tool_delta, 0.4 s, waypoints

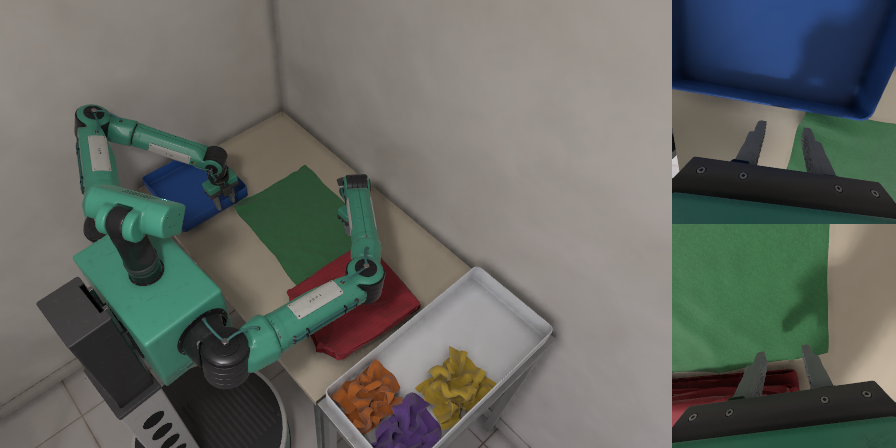R 59 1474 1132, -1 100 0, 77 1 64, 45. L -387 1472 1242, 0 100 0, 77 0 64, 45. Base. Camera 1543, 0 79 61, 100 0 0

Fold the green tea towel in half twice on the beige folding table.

R488538513500500501500 L506486528501500500499 B501500500
